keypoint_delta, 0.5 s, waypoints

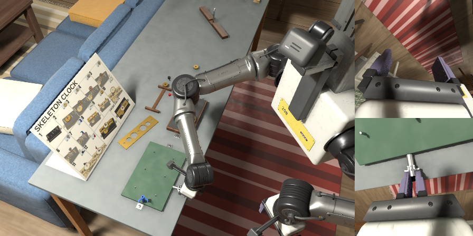R 36 1127 511, -24 96 11, 42 0 91, 11. L 269 860 289, 0 100 0, -36 0 93, 94. Base. Camera 1946, 0 80 60, 100 0 0

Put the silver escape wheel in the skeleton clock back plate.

R500469500502500505499500496 B500500500
